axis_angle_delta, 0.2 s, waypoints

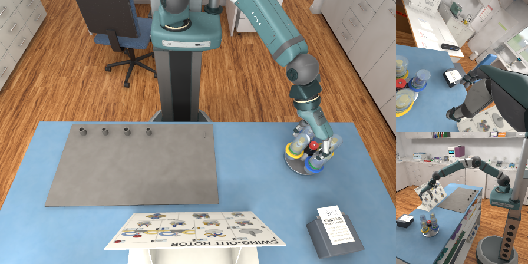R 676 413 271, 1 1 -100, 84 54 1, 70, tips 15 4 125, 21 89 125, 4 90 126. Base. Camera 1039 51 862, -56 5 -83, 2 100 4

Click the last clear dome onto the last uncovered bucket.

position: 0.5 -1.6 0.3; rotation: -0.32 0.46 -0.83 1.4; gripper: 7.0; thumb: 0.0 0.0 0.0; index: 0.0 0.0 0.0
base: 0.0 0.0 0.0
